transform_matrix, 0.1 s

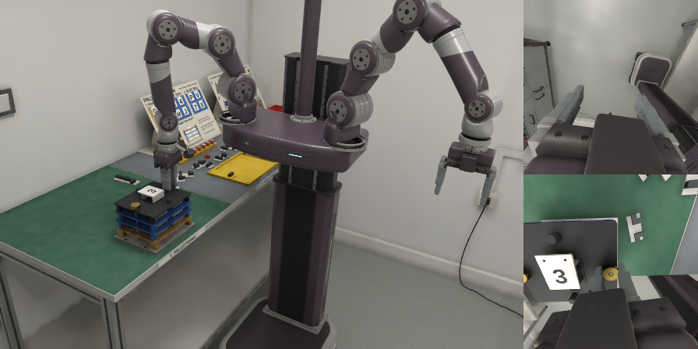R 245 -331 144, 0 0 -100, -99 -15 0, 27. L 173 528 324, 0 0 -100, 0 -100 0, 94. Base. Camera 1266 546 817, -80 -42 -43, -48 88 4
right matrix: 0.155 -0.988 0.005 0.245 -0.988 -0.155 -0.004 -0.331 0.004 -0.004 -1.000 0.144; gripper: 0.027
left matrix: 1.000 0.000 0.000 0.173 0.000 -1.000 -0.001 0.528 0.000 0.001 -1.000 0.324; gripper: 0.094
base: 0.000 0.000 0.000

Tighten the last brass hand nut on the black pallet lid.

right matrix: -0.277 -0.961 0.005 0.245 -0.961 0.277 0.006 -0.331 -0.008 -0.003 -1.000 0.144; gripper: 0.000
left matrix: 1.000 0.000 0.000 0.173 0.000 -1.000 -0.002 0.528 0.000 0.002 -1.000 0.324
